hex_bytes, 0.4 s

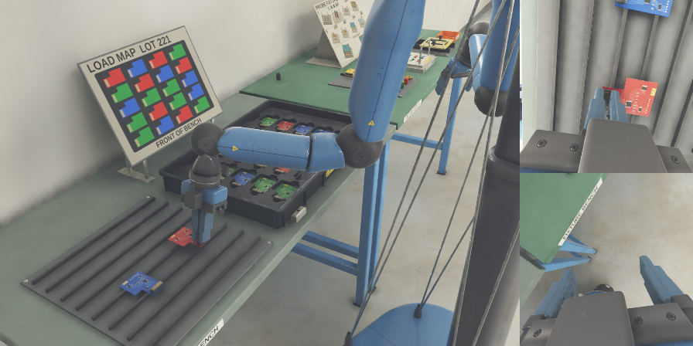R 619 614 1537, -8 90 43, 98 0 20, 94. L -163 678 873, -14 97 -21, -82 0 57, 10. Base. Camera 729, -2 51 86, 100 4 0

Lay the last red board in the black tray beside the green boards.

8008008008008008000005A97BB51F74583BA6DFFF800800800
